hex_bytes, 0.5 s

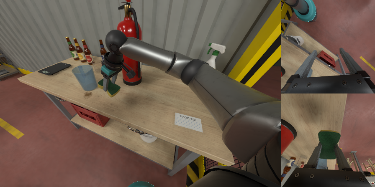R -156 283 373, -36 91 22, -51 0 -86, 40. L -478 185 164, 0 100 0, -93 0 -38, 80. Camera 425, 0 67 75, 100 0 0

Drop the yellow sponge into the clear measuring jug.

4717F08478904308E384D800800800800800800000
